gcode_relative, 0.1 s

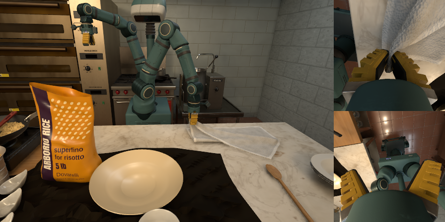R 390 48 448, 0 0 -100, 0 -100 0, 87. L -223 356 53, 0 1 -100, 0 100 1, 2. Camera 5 1302 490, -8 -93 -36, -100 8 2

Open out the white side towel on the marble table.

T2 G91 G1 X0.0 Y0.0 Z0.0 A0.0 B0.0 C0.0 S2.8
